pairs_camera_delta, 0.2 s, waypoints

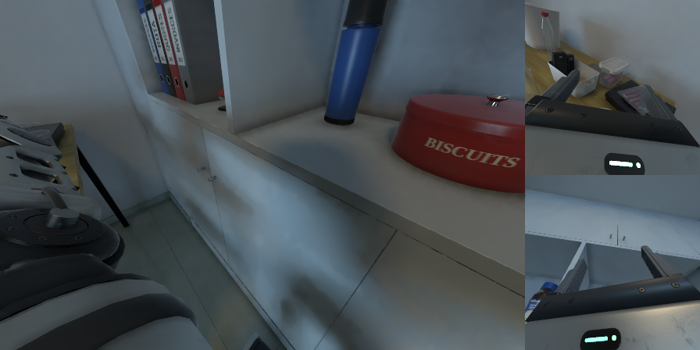R 361 -118 -468, 15 -89 -42, 37 45 -81, 97. L -850 -169 398, -97 -5 23, 22 -56 80, 110. Base. Head 38 35. Camera 309, 0 -82 -57

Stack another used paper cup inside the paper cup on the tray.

R: position x=+0 y=+0 z=+0 | L: position x=+0 y=+9 z=+8 | base forward=+0 left=+0 turn_left=+0.0
